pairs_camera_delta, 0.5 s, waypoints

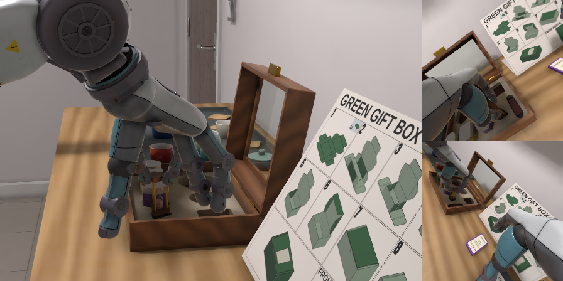R -56 78 715, -2 97 25, 74 -16 65, 119, tips 21 -14 152, 30 130 154, 6 130 155. L -87 56 1039, 0 97 25, -99 4 -12, 18, tips 22 -37 153, 30 -72 154, 5 -79 154. Base. Camera 423, 1 -97 -26

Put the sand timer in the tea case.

R: position x=+0 y=+0 z=+0 thumb thumb_x=+0 thumb_y=+0 thumb_z=+0 index index_x=+0 index_y=+0 index_z=+0 middle middle_x=+0 middle_y=+0 middle_z=+0 | L: position x=+1 y=+1 z=-1 rotation rx=-1.1 ry=+0.2 rz=-0.1 grip=-15 thumb thumb_x=+1 thumb_y=-7 thumb_z=-2 index index_x=+0 index_y=+4 index_z=-1 middle middle_x=+1 middle_y=+3 middle_z=-1 | base forward=+0 left=+0 turn_left=+0.0
